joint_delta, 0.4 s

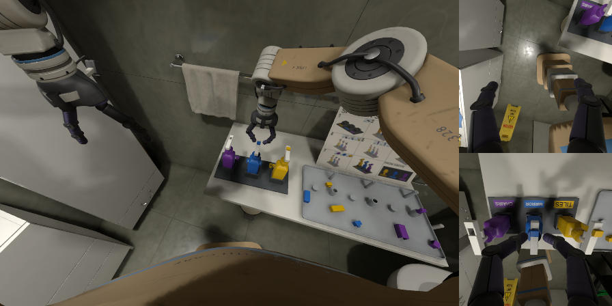R joints 101 -7 -133 47 -63 37 -102, 505 -138 225, 0 -2 -100, -31 -95 2, 25, tips 0 -21 146, 0 20 147. L joints 145 31 -123 113 -71 41 -105, 343 258 425, 0 0 -100, 0 -100 0, 126, tips 0 75 146, 0 -74 147. Torso joints 625. Base. Camera 92 -1 687, 61 -2 -79, -3 -100 0

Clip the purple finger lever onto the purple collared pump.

R538661616689431378664504t500499500i500502500 L500499501500500500501500 B500500500
